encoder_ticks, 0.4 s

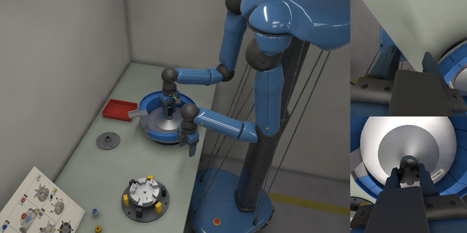R joints -24 -4 113 0 -109 77, 377 -84 138, 0 0 -100, -80 -60 0, 38. L joints -14 -20 126 0 -105 48, 300 160 128, 0 -1 -100, 55 -83 1, 62. Torso joints 842. Base. Camera 398 1058 1159, -3 -73 -68, -100 3 2
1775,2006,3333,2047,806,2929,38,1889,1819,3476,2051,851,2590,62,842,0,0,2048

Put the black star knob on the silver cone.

1776,2008,3328,2047,807,3488,29,1889,1821,3475,2052,850,2589,62,842,0,0,2048
